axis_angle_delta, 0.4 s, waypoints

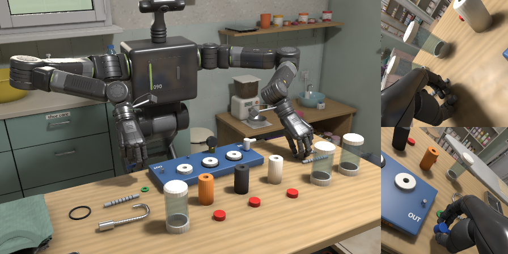R 460 -241 59, 0 0 -100, 100 0 0, 13, tips 15 30 124, 24 58 126, 6 56 126, -10 43 56, -22 42 51. L 564 288 18, 0 26 -97, -100 0 0, 21, tips 15 -29 125, 24 -66 125, 6 -65 125, -10 -41 66, -22 -39 60. Camera 1400 -473 576, -85 37 -39, 41 91 -3

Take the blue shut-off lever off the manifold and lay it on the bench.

right position: 0.1 -1.5 -3.1; rotation: -0.77 -0.59 -0.25 0.2; gripper: 0.0; thumb: 0.2 1.4 -0.4; index: -0.2 -1.0 -0.4; middle: 0.0 -0.4 -0.2; ring: 0.0 0.0 0.0; little: 0.1 -0.1 0.0
left position: 0.0 0.0 -0.1; rotation: -0.25 0.89 -0.38 0.1; gripper: 2.1; thumb: 0.0 0.0 -0.1; index: -0.1 0.0 0.0; middle: 0.0 0.0 0.0; ring: 0.0 0.0 0.0; little: 0.0 0.0 0.0
